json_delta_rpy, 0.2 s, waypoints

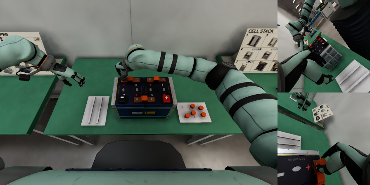R 480 85 248, 0 0 -100, 71 71 0, 12, tips 13 22 104, 12 56 105, 5 38 53. L 404 294 282, 0 0 -100, -1 100 0, 38, tips 13 -14 104, 18 -65 105, 3 -65 105. Base. Head 0 54. Camera 91 2 702, 54 0 -84, 0 -100 0

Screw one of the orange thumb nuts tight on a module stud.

{"right": {"position": {"x": 3.1, "y": 1.0, "z": -5.6}, "rotation": {"roll": -0.1, "pitch": 0.1, "yaw": 0.1}, "grip": 0.00, "thumb": {"thumb_x": 0.7, "thumb_y": 7.2, "thumb_z": -1.5}, "index": {"index_x": 0.9, "index_y": -6.7, "index_z": -1.7}, "middle": {"middle_x": 0.0, "middle_y": 0.0, "middle_z": 0.2}}, "left": {"position": {"x": -0.2, "y": 0.2, "z": 0.0}, "thumb": {"thumb_x": 0.1, "thumb_y": 0.2, "thumb_z": 0.0}, "index": {"index_x": 0.0, "index_y": -0.1, "index_z": 0.0}, "middle": {"middle_x": 0.0, "middle_y": 0.3, "middle_z": -0.1}}, "base": {"forward": 0.2, "left": 0.2, "turn_left": 0.0}}
